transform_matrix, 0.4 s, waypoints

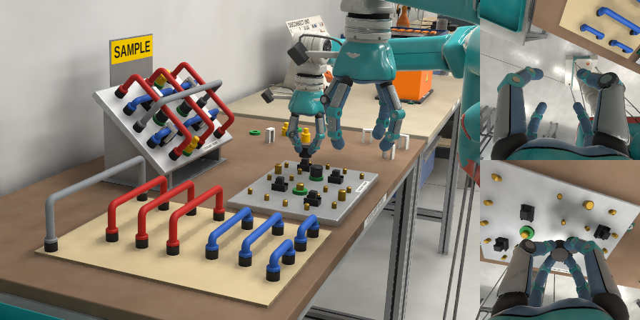R 424 -258 91, 0 0 -100, -79 -61 0, 22, tips 0 -17 122, 17 0 123, 0 18 122, -18 0 122. L 398 299 255, 0 -1 -100, 71 -71 0, 70, tips 0 42 123, 41 0 123, 0 -41 123, -41 0 123. Base. Camera 543 1217 477, 1 -96 -27, -100 -2 3
right matrix: 0.607 -0.794 -0.001 0.424 -0.794 -0.607 -0.001 -0.258 0.000 0.001 -1.000 0.091; gripper: 0.022; thumb: 0.000 -0.017 0.122; index: 0.017 0.000 0.123; middle: 0.000 0.018 0.122; ring: -0.018 0.000 0.122
left matrix: 0.709 0.706 -0.001 0.398 0.706 -0.709 -0.006 0.299 -0.005 0.004 -1.000 0.255; gripper: 0.070; thumb: 0.000 0.042 0.123; index: 0.041 0.000 0.123; middle: 0.000 -0.041 0.123; ring: -0.041 0.000 0.123
base: 0.000 0.000 0.000

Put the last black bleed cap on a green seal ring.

right matrix: 0.790 -0.613 0.002 0.435 -0.613 -0.790 0.005 -0.197 -0.002 -0.005 -1.000 0.089; gripper: 0.007; thumb: 0.000 0.003 0.111; index: -0.014 0.000 0.102; middle: 0.000 -0.010 0.104; ring: 0.012 0.000 0.103
left matrix: 0.709 0.706 -0.002 0.398 0.706 -0.709 -0.006 0.299 -0.005 0.003 -1.000 0.255; thumb: 0.000 0.041 0.124; index: 0.042 0.000 0.123; middle: 0.000 -0.042 0.123; ring: -0.042 0.000 0.123
